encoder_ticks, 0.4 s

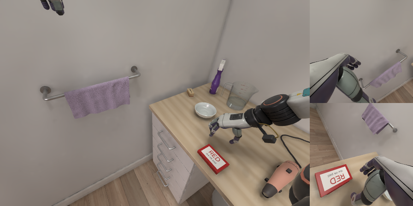R joints 26 116 -75 123 -8 7 81, 268 -449 872, 0 -4 -100, 88 47 -1, 63, tips 15 9 122, 21 87 123, 4 87 123, -13 87 119, -27 88 105. L joints 106 5 -54 73 55 -111 54, 572 -41 1307, 0 0 -100, -100 0 0, 93, tips 15 10 122, 21 -103 119, 4 -105 123, -13 -106 119, -28 -102 98. Torso joints 407. Camera 121 -44 1326, 67 -39 -63, -50 -86 0
2349,3373,1189,3452,1953,2132,2969,63,15,9,122,21,87,123,4,87,123,-13,87,119,-27,88,105,3260,2107,1429,2882,2678,780,2658,93,15,10,122,21,-103,119,4,-105,123,-13,-106,119,-28,-102,98,407

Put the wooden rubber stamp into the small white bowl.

2170,3415,1416,3424,2051,2043,3104,68,15,5,122,21,89,123,4,89,123,-13,90,119,-27,90,104,3260,2108,1429,2882,2678,780,2658,93,15,10,122,21,-103,119,4,-105,123,-13,-106,119,-28,-102,98,407
